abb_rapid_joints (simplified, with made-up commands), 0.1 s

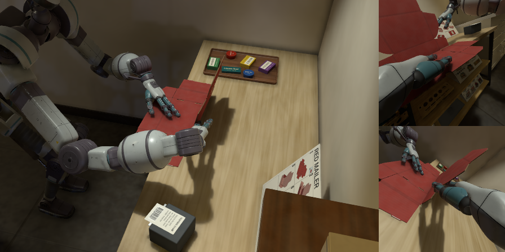R joints 88 26 -17 67 80 -99 -69, 877 -253 880, 9 18 -98, 6 98 19, 56, tips 88 108 107, 48 176 121, 8 194 120. L joints 42 29 -21 129 38 -66 18, 608 48 756, 10 -38 -92, -87 42 -27, 58, tips 89 -108 107, 47 -179 117, 7 -193 121. Torso joints 331. Base. Camera 1061 -1302 1979, -15 72 -67, 97 22 2
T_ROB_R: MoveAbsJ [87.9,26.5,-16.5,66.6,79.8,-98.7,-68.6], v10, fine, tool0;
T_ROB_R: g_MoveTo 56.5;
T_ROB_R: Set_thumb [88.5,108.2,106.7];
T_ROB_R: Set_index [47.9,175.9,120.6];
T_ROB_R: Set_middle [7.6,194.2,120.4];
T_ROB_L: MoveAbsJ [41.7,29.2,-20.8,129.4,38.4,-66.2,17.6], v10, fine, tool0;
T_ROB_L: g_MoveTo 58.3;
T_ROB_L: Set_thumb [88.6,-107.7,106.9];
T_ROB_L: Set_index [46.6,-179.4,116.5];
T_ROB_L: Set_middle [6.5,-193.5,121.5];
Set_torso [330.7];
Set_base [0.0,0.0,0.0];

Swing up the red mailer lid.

T_ROB_R: MoveAbsJ [87.7,27.8,-15.0,64.0,79.5,-97.1,-69.1], v200, fine, tool0;
T_ROB_R: g_MoveTo 58.5;
T_ROB_R: Set_thumb [88.0,107.9,107.1];
T_ROB_R: Set_index [46.8,180.6,115.2];
T_ROB_R: Set_middle [7.7,193.6,120.9];
T_ROB_L: MoveAbsJ [45.5,29.0,-20.9,130.2,40.3,-72.8,21.0], v200, fine, tool0;
T_ROB_L: g_MoveTo 51.5;
T_ROB_L: Set_thumb [88.7,-107.7,106.8];
T_ROB_L: Set_index [46.9,-180.4,114.7];
T_ROB_L: Set_middle [0.7,-183.3,132.5];
